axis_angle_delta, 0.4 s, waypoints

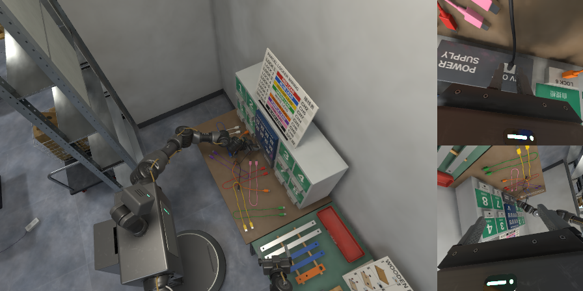R 541 -171 319, 18 80 -57, -98 22 0, 110. L 687 479 77, 68 10 -72, -15 99 0, 26. Base. Camera 378 -339 1643, 5 50 -86, 96 -26 -10

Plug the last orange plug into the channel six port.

right position: 0.0 0.0 0.0
left position: -2.4 -1.7 3.7; rotation: 0.08 0.40 -0.92 1.6; gripper: 3.1
base: 0.0 0.0 0.0
